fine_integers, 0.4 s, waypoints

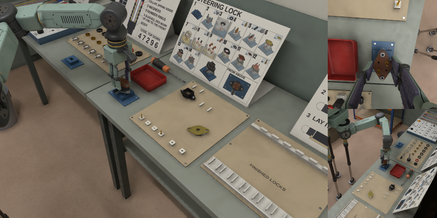R 664 -21 68, 0 -1 -100, -100 6 0, 42. Base. Camera 154 -678 682, 55 49 -68, 66 -75 0
66403,-2100,6850,21537,-22778,40,4211,0,0,0

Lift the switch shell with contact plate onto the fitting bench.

66592,-2516,9998,21530,-22785,34,3298,-12,-4,0
